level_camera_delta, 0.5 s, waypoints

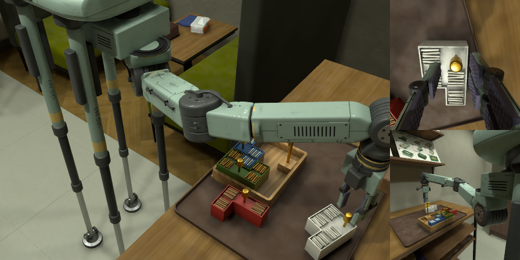R 349 684 535, 0 100 0, 53 0 -85, 36. Base. Camera 1653, 0 65 76, 100 0 0

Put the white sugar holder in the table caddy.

R501535498 B500500500
